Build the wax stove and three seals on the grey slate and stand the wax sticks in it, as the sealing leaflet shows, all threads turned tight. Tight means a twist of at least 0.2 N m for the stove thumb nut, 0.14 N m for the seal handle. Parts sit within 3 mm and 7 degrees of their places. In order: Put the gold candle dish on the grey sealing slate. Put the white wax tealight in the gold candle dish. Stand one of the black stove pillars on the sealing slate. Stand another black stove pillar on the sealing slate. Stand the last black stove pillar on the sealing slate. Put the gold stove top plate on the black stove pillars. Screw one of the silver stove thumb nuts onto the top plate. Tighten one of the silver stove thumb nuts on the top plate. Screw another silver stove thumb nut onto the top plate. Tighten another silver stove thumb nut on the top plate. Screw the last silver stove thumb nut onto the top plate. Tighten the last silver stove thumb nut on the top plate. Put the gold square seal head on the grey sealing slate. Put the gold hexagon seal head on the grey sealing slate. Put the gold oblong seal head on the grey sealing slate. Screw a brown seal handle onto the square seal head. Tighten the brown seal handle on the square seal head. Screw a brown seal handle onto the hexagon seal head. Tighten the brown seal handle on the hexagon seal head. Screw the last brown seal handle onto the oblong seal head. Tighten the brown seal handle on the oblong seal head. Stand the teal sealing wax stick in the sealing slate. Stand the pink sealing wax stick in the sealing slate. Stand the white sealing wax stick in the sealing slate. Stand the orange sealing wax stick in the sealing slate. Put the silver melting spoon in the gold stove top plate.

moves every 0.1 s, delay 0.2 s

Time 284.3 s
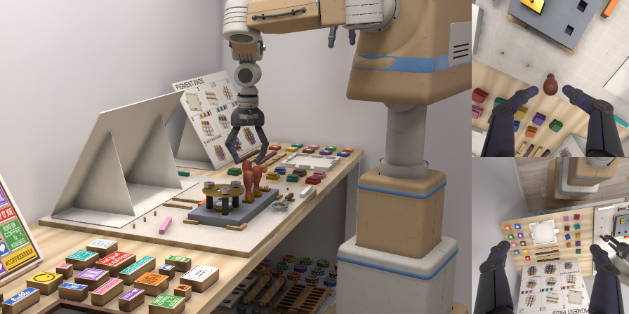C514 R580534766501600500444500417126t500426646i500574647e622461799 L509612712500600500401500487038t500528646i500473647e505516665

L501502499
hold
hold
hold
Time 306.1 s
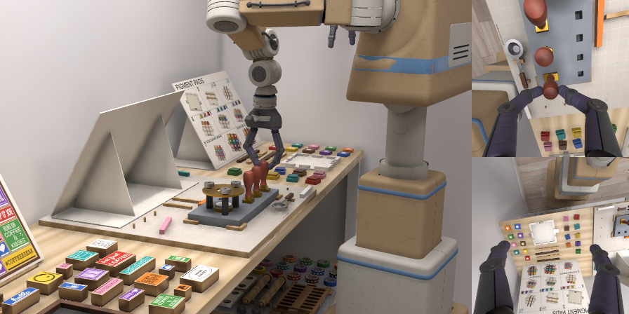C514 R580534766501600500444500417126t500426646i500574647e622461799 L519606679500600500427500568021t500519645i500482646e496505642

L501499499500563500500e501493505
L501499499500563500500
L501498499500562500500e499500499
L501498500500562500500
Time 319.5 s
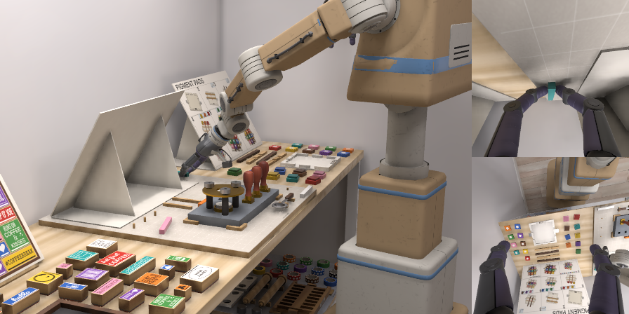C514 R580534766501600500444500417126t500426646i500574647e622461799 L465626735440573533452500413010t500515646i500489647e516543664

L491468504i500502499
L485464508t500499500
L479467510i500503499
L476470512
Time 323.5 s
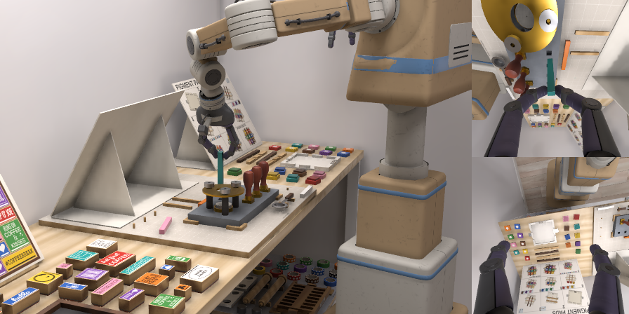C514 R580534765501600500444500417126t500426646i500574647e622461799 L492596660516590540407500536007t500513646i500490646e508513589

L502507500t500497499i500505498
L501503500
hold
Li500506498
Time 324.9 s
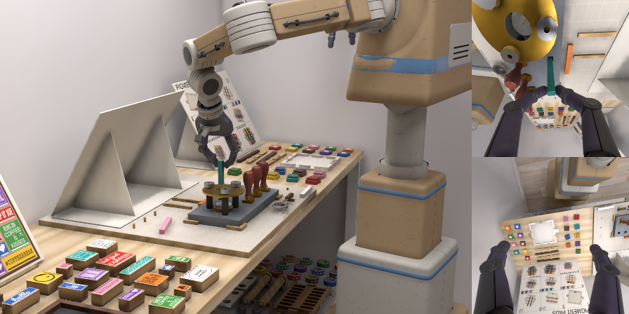C514 R580534765501600500444500417126t500426646i500574647e622461799 L492601661516591539408499538008t500514647i500489646e507515591

L501503500e498498503
L502503500
L501503500
L501505500
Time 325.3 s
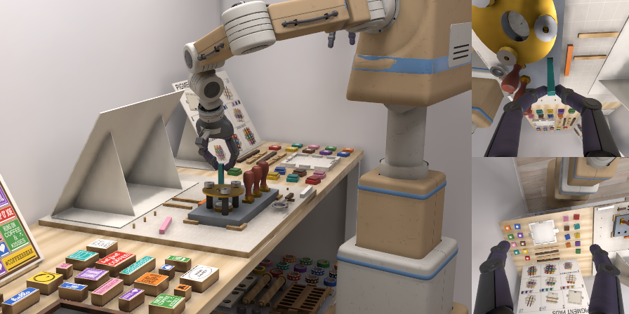C514 R580534765501600500444500417126t500426646i500574647e622461799 L492603661515591539408499538008t500514647i500489646e507515592

L502505500
L502505500
L501504500
L501503500
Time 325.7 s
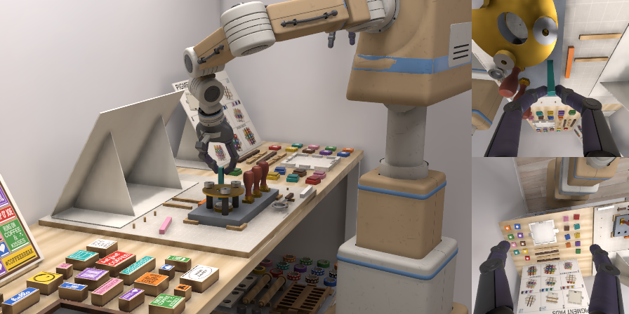C514 R580534765501600500444500417126t500426646i500574647e622461799 L492606661515591539408499538008t500514647i500489646e507516592

L502501500
hold
hold
hold
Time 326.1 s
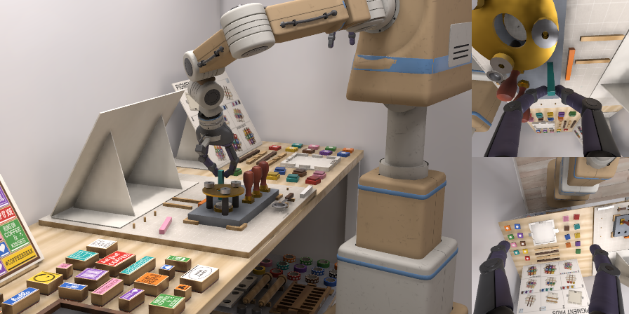C514 R580534765501600500444500417126t500426646i500574647e622461799 L492607661515591539408499538008t500514647i500489646e507517592

hold
hold
L501499502
L501499503
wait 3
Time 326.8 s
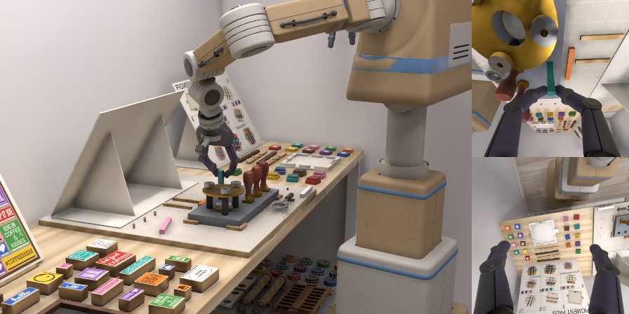C514 R580534765501600500444500417126t500426646i500574647e622461799 L492607662515591539408499538008t500514647i500489646e506517593

L501498500500502501500t500498500i500503499
Lt500499500i500501500
L501497500501502501500t500502500i500498500
L502496500t500504500i500496500
L502490500500499500500t500507499i500492499
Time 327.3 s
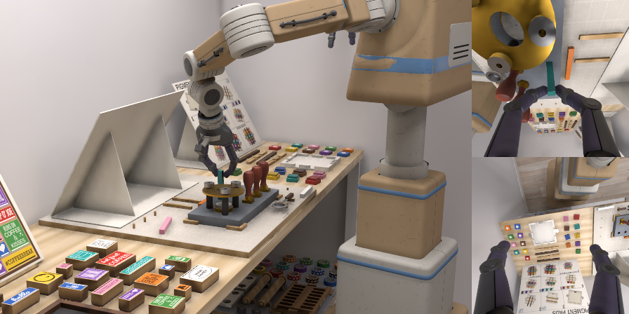C514 R580534765501600500444500417126t500426646i500574647e622461799 L492607662515591539408499540009t500515647i500489647e506517593

L501483500t500505499i500493500
L500479499t500502499
L500479496499498499500
L496479490497491496500t500499500
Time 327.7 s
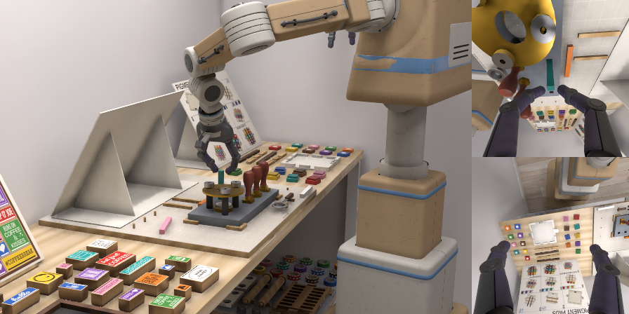C514 R580534765501600500444500417126t500426646i500574647e622461799 L492602661515591539408498539023t500521646i500481646e507515591

L492481484495482493500
L489489479492470489500
L486499476489459486500
L485505476487452485500
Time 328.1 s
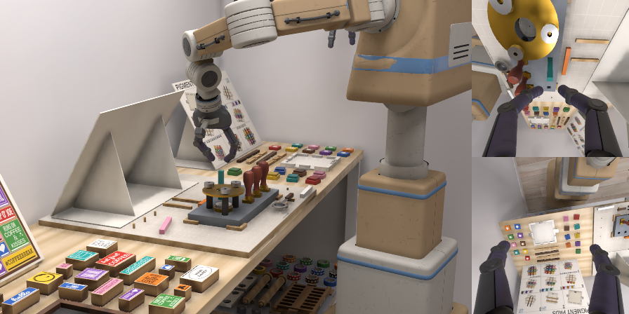C514 R580534765501600500444500417126t500426646i500574647e622461799 L488595655514592536402509515023t500520646i500481646e509512588

L485508476487450486500
L485510476487449487500
L485510476488449488500
L485510476489449489500
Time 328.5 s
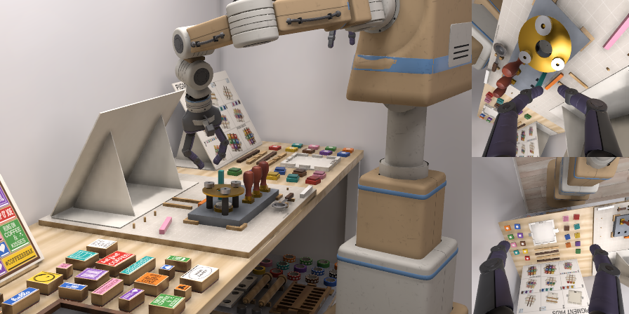C514 R580534765501600500444500417126t500426646i500574647e622461799 L481599645511595528420525446023t500520646i500481646e509513588

L485509476489449490500e496501506
L486509477489449491500
L485509476489447493500
L486510476490447494500
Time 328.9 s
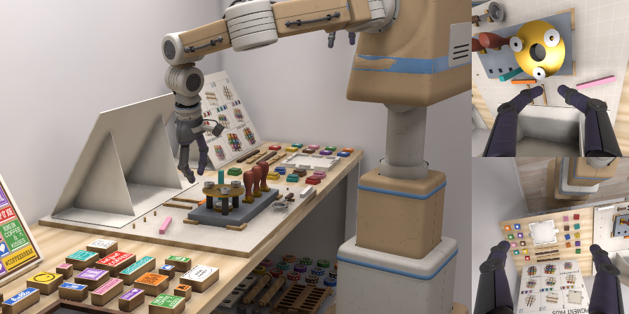C514 R580534765501600500444500417126t500426646i500574647e622461799 L474603635508598520481521404023t500520646i500481646e508514590

L485510476490447495500
L485509476491447496500
L485510476491446498500
L486510477492448499500
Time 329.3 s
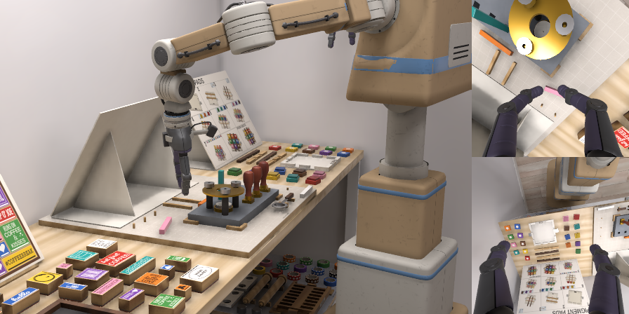C514 R580534765501600500444500417126t500426646i500574647e622461799 L468608626505599512546508411023t500520646i500481646e506516593

L486510478493450500500
L489511481494458501500
L492512486495468501500
L496513491497481501500
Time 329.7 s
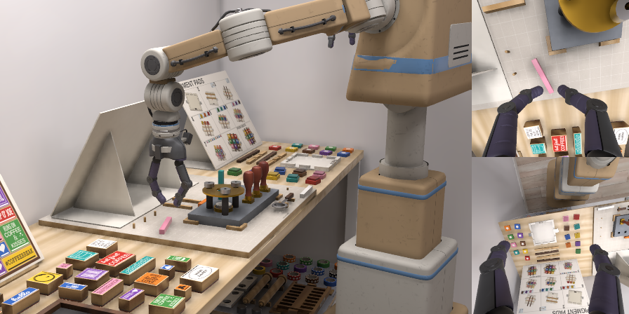C514 R580534765501600500444500417126t500426646i500574647e622461799 L462613616502600504594500465023t500520646i500481646e505520596

L499513497499491501500
L501511499
L501506501
L501502501
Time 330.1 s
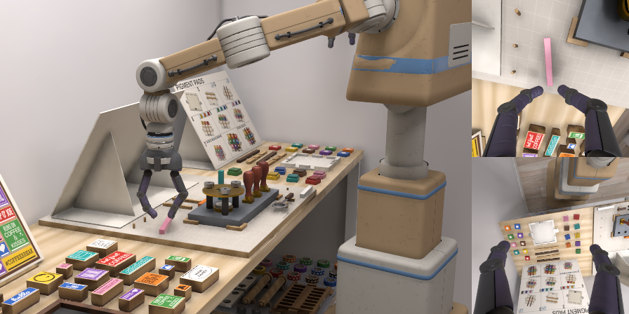C514 R580534765501600500444500417126t500426646i500574647e622461799 L460619613501600500599499489023t500520646i500481646e505524599

hold
hold
L502498500
hold
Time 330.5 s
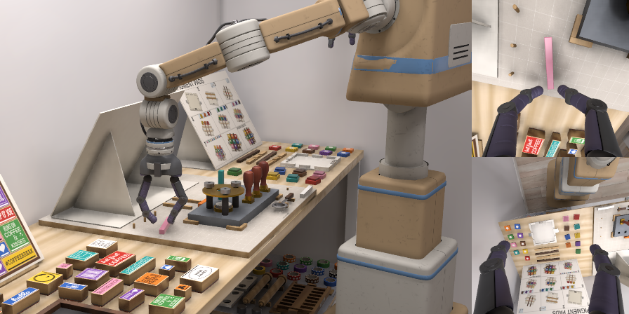C514 R580534765501600500444500417126t500426646i500574647e622461799 L459620613500600500599500488023t500520646i500481646e504524600

hold
L502502500
L502507500
L502510501
L502510501500499501500
L502507500
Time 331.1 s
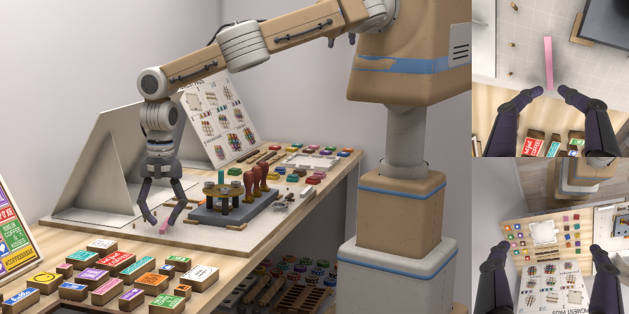C514 R580534765501600500444500417126t500426646i500574647e622461799 L459623613501600501599500488023t500520646i500481646e504526601

L502504500
L502501501
hold
hold
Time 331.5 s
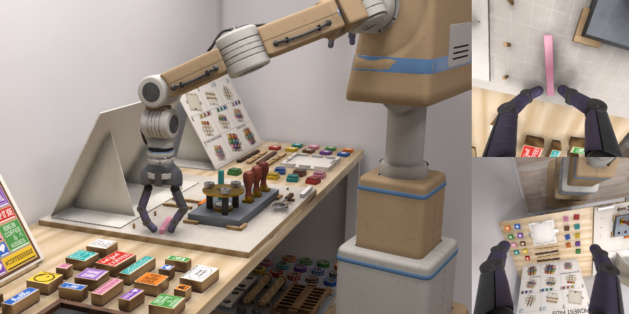C514 R580534765501600500444500417126t500426646i500574647e622461799 L459626613500600500599500489023t500520646i500481646e505527602

Lt500495500i500505500
hold
hold
L501500500500500500500t500494500i500505500
Lt500494500i500505500
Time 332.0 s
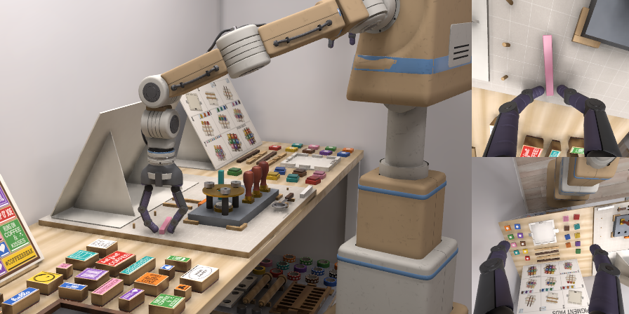C514 R580534765501600500444500417126t500426646i500574647e622461799 L460626613500600500599500489017t500518646i500484647e504527602

Lt500494499i500505500
Lt500492499i500505500
Li500505500
Lt500496498i500502499
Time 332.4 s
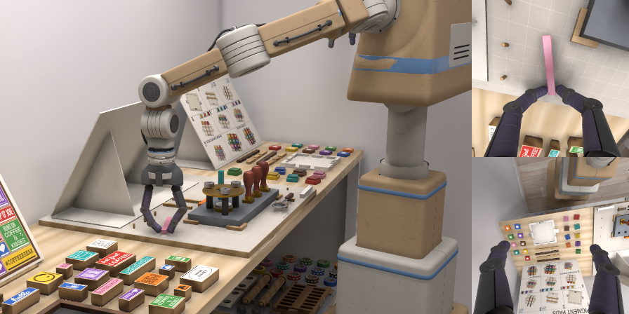C514 R580534766501600500444500417126t500426646i500574647e622461799 L460626613501600500599499489011t500516647i500489647e504528603

hold
L499496502
L500488503t500496499
L502477506e498485492
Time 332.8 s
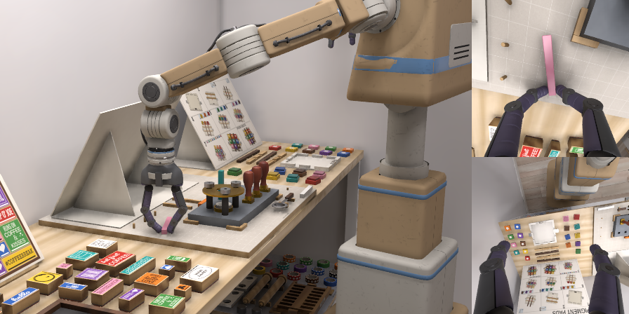C514 R580534765501600500444500417126t500426646i500574647e622461799 L459625613501600500599499489009t500515646i500489647e504527603

L503467512
L505464518
L505466525
L505470529
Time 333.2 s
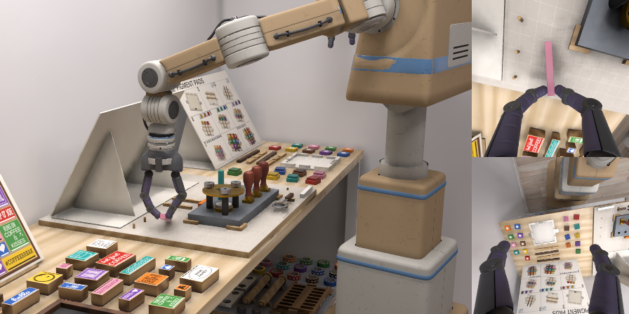C514 R580534765501600500444500417126t500426646i500574647e622461799 L460613619500600500599500489009t500514646i500488647e504521598

L504471530
L504474525e492487511
L503479518e493486510
L503487509e495489507
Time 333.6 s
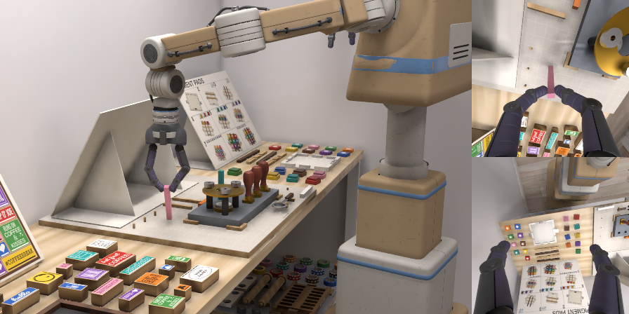C514 R580534765501600500444500417126t500426646i500574647e622461799 L461603629500600500599500489009t500514646i500488647e502516600

L502494504
hold
hold
L502498500
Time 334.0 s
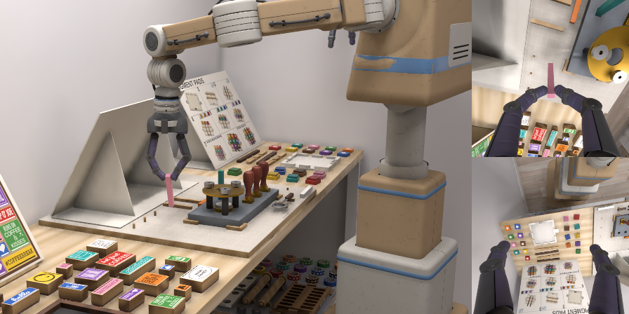C514 R580534765501600500444500417126t500426646i500574647e622461799 L461601631500600500599500489009t500514646i500488647e501513601

L503497503500503500500t500496499i500508497
L503497508500507501500t500493497i500513494
L504496519501516503500t500492497i500513494e498495505
L506495530501527506500
L511493540501538508500i500512495
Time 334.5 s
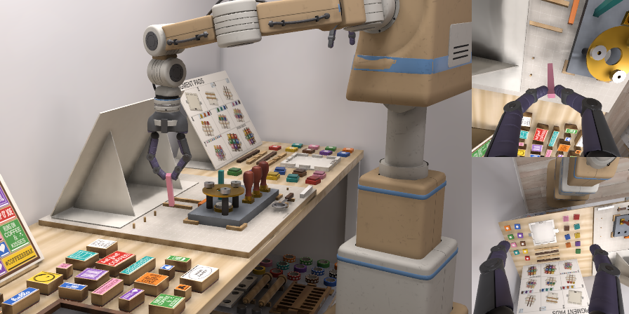C514 R580534765501600500444500417126t500426646i500574647e622461799 L462600633499600500598501483007t500514646i500490646e501513602

L516492545500546509500
L523492543499548510500
L530492539497549511500
L538492533496550512500e498497505
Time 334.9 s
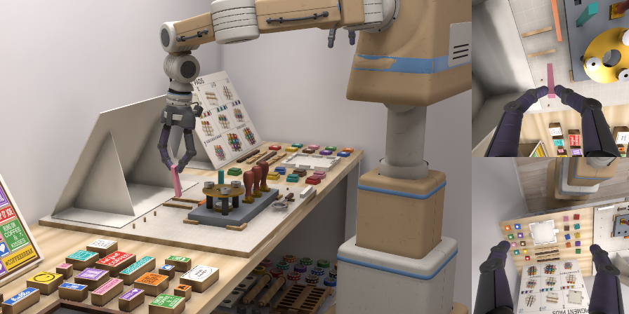C514 R580534766501600500444500417126t500426646i500574647e622461799 L466598650489599504573511433007t500514646i500490646e500512604

L544492528494549512500e496495508
L547492524493546512500e495496514
L545494520493541511500e493490521
L537497516494532509500e492487526
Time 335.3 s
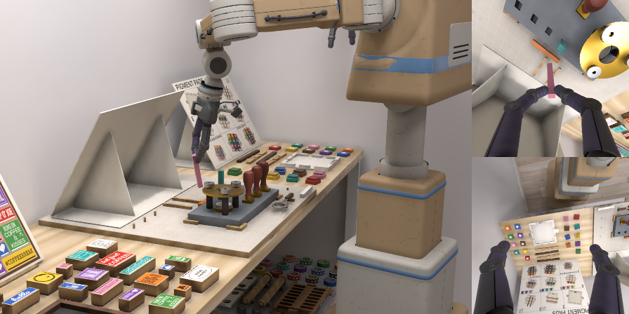C514 R580534765501600500444500417126t500426646i500574647e622461799 L482595663476597510509512401007t500514646i500490646e499510607

L528502511495524506500e494490525
L518506507496516504500e495496520
L510510503498508502500
L505511500
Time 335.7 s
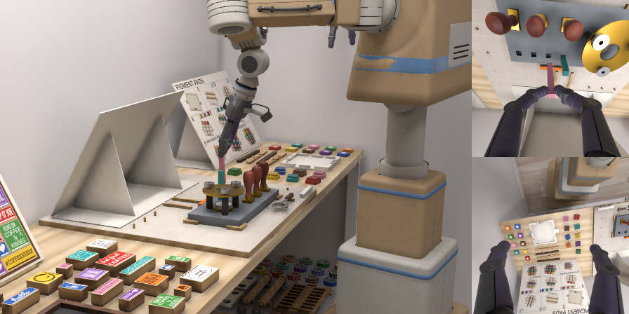C514 R580534766501600500444500417126t500426646i500574647e622461799 L495595669469594514466503406007t500514646i500490646e496506617

L502509499
L501504500500500500500
L501501500
hold
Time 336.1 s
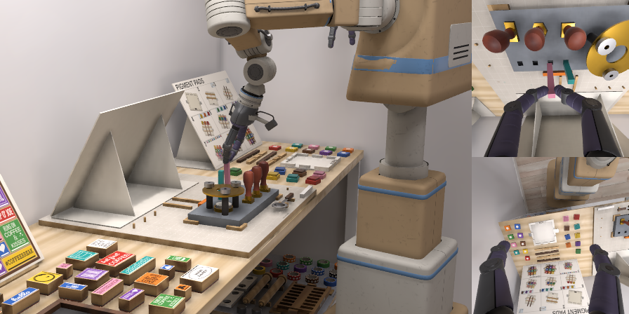C514 R580534766501600500444500417126t500426646i500574647e622461799 L496600669469594514462501407007t500514646i500490646e496509618

hold
hold
L503499500498501503500
L504500500498503505500
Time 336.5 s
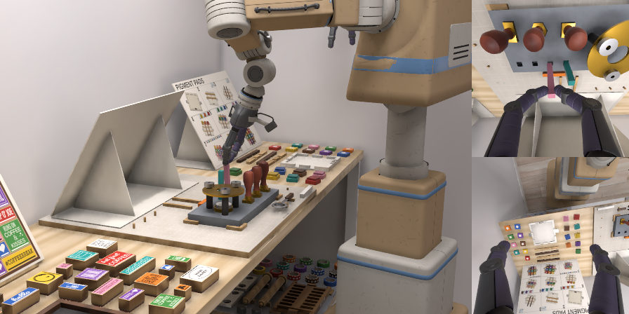C514 R580534766501600500444500417126t500426646i500574647e622461799 L496600669469594514462501407007t500514646i500490646e496509618

L504502501498503504500
L502503500499501502500
L501504500
L501504500
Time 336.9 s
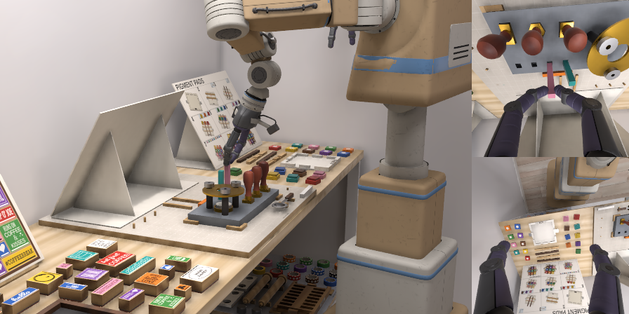C514 R580534766501600500444500417126t500426646i500574647e622461799 L497601669465593512459497409007t500514646i500490646e496510622

L502504500
L502504500
L501504500
L501505499
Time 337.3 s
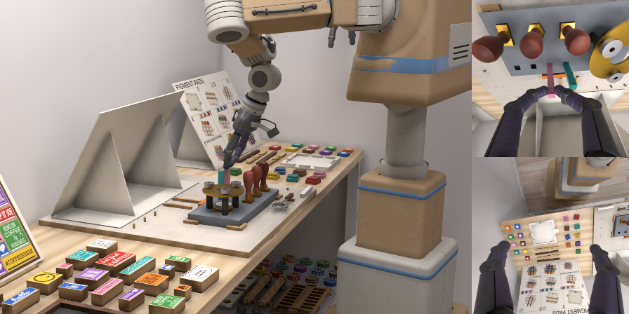C514 R580534766501600500444500417126t500426646i500574647e622461799 L497604669465593512459497409007t500514646i500490646e496512623

L501505499
L502504500
hold
L501500500
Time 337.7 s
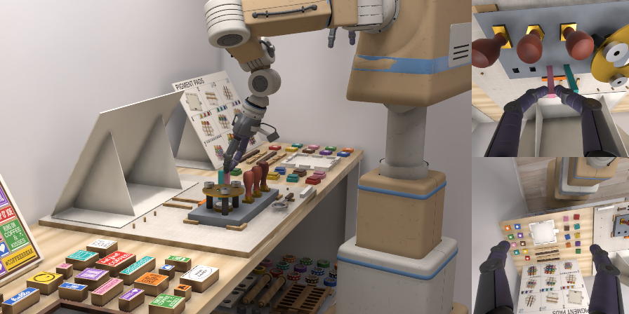C514 R580534766501600500444500417126t500426646i500574647e622461799 L497606669465593512459497409007t500514646i500490646e496514622

hold
hold
L502498500500501500500t500494498i500509497
L502498500499502500500t500498499i500503499
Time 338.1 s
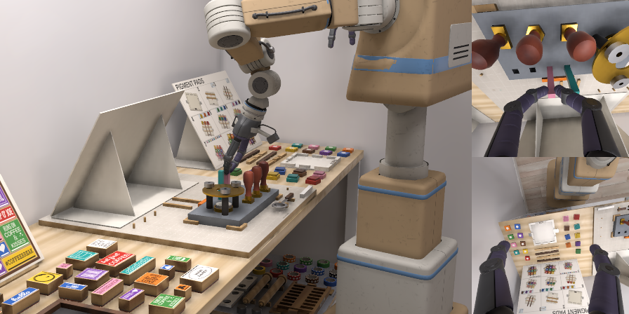C514 R580534766501600500444500417126t500426646i500574647e622461799 L497606669465593512459497409007t500514646i500490646e496514622

L501497500t500501500i500499500
L501496500t500503500i500497500
L501490500t500505500i500495500
L501483500501499500500t500507500i500492500
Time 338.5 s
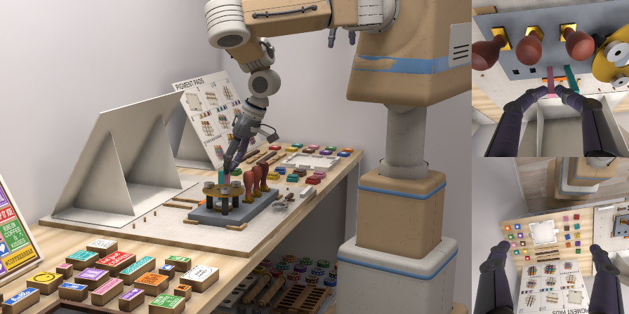C514 R580534766501600500444500417126t500426646i500574647e622461799 L497606669465593512458496409012t500516647i500488646e496514622

L502479501t500504500
L505480504499502500500t500501499i500496500e498480512
L511487515495510499500e496480529
L517497527491519498500t500499500e498488543
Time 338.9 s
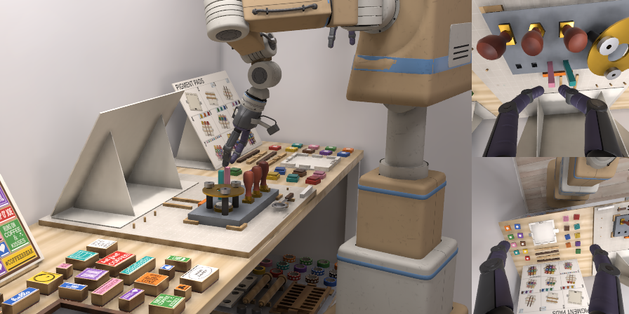C514 R580534765501600500444500417126t500426646i500574647e622461799 L498599670465593513457497410023t500521646i500481646e496508623

L527506538488528496500e501498553
L537511543486536494500
L547515540486541493500
L555516534487544493500
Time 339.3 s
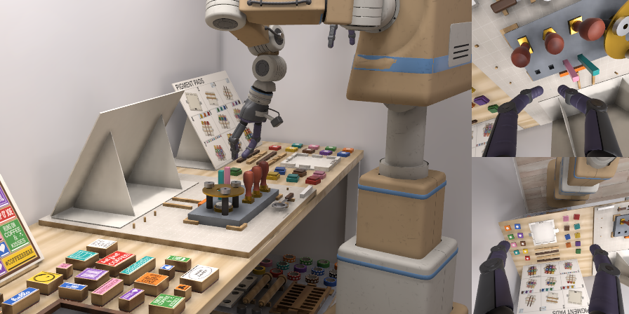C514 R580534766501600500444500417126t500426646i500574647e622461799 L510602686476597509422486439023t500520646i500481646e496506644

L559515525489543492500
L563515520491543492500
L558515514493539492500e521513537
L553515512495536492500
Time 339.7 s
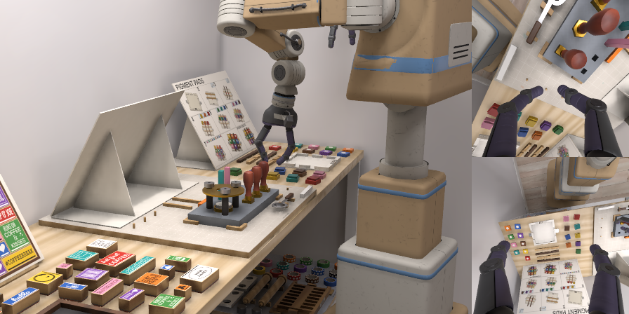C514 R580534766501600500444500417126t500426646i500574647e622461799 L535609696490599504401490497023t500520646i500481646e504512665

L542514509496528493500
L531514506498521495500
L517514503499512497500e508517505
L507514500
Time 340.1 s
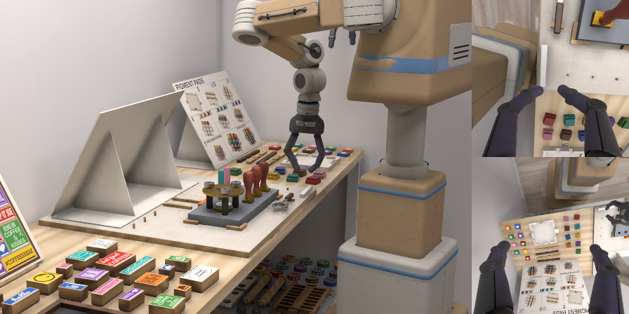C514 R581534766501600500444500417126t500426646i500574647e622461799 L551615700499600500406499534023t500520646i500481646e512518676

L502511499
L500508498501500500500
hold
L500500499
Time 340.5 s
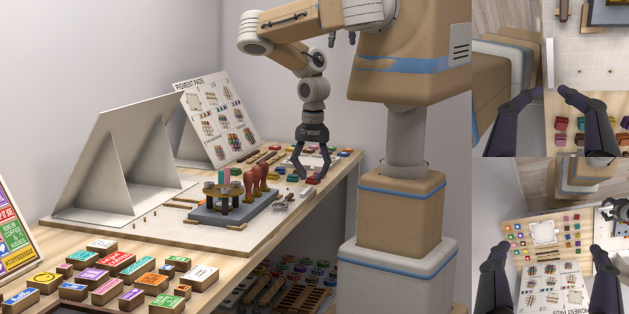C514 R580534766501600500444500417126t500426646i500574647e622461799 L552620700500600500407500536023t500520646i500481646e514523676

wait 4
L500499498
hold
L500499498
hold
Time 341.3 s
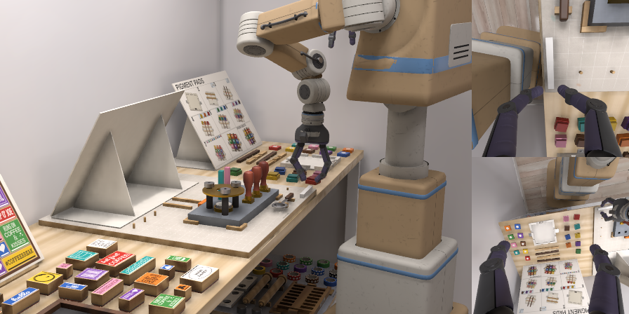C514 R580534766501600500444500417126t500426646i500574647e622461799 L552620700500600500407500536023t500520646i500481646e514523675

hold
L500504499
L500509499
L500512499
L500511499
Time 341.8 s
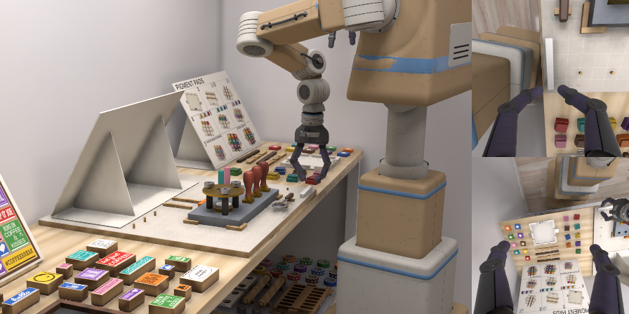C514 R580534766501600500444500417126t500426646i500574647e622461799 L552622700500600500407500536023t500520646i500481646e514524675

L500508499
L501505499
hold
hold
